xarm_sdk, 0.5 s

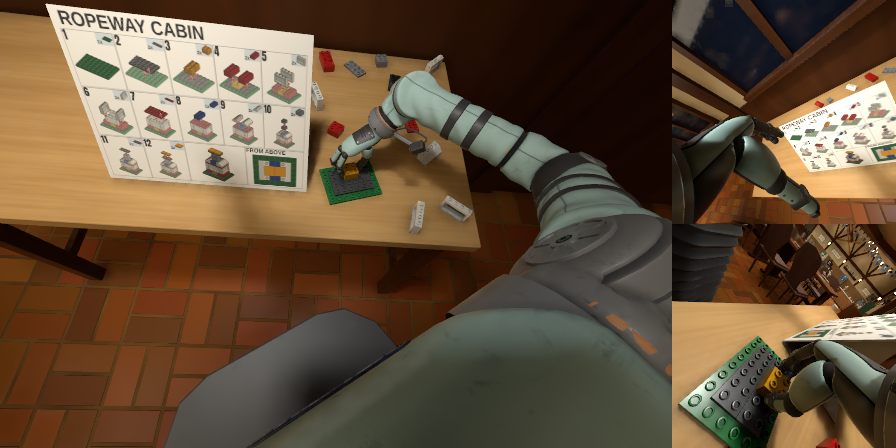R 455 -308 734, -1 1 -100, 23 97 1, 25, tips 13 20 104, 19 58 105, 4 58 105. L 467 3 1179, 0 0 -100, -100 0 0, 81, tips 13 10 103, 18 -89 104, 3 -90 105. Base. Head -30 55. Camera 155 -37 1279, 32 -29 -90, -49 -87 10
right.set_servo_cartesian([455.1, -308.0, 734.0, 179.4, -0.5, 166.4])
right.set_gripper_position(266)
right.move_thumb(12.6, 20.3, 104.3)
right.move_index(18.5, 57.9, 105.2)
right.move_middle(4.0, 58.5, 105.3)
left.set_servo_cartesian([467.2, 3.1, 1179.1, -179.9, 0.1, -90.0])
left.set_gripper_position(850)
left.move_thumb(12.7, 10.3, 103.3)
left.move_index(17.8, -89.0, 104.3)
left.move_middle(3.4, -89.5, 105.2)
base.move(0.0, 0.0, 0.0)
head.move(-30.0, 55.0)

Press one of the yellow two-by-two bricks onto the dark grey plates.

right.set_servo_cartesian([455.3, -308.3, 726.8, 179.5, -0.6, 166.5])
right.set_gripper_position(110)
right.move_thumb(16.5, 53.7, 89.6)
right.move_index(16.9, 34.4, 96.2)
right.move_middle(3.7, 44.7, 100.3)
left.set_servo_cartesian([467.6, 2.8, 1179.0, -179.9, 0.1, -90.0])
head.move(-29.9, 54.9)
